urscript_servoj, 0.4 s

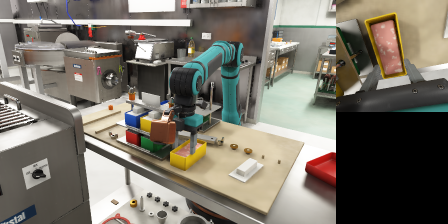R joints 7 21 76 0 83 9, 863 -92 75, -1 0 -100, 28 96 0, 58. Base. Camera 1561 106 465, -88 -32 -34, -35 94 1
servoj([0.1154, 0.3683, 1.3293, 0.0032, 1.4486, 0.1639])
rq_move(122)
set_base([0.000, 0.000, 0.0000])

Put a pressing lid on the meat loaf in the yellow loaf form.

servoj([0.1150, 0.3692, 1.2100, 0.0032, 1.5669, 0.1646])
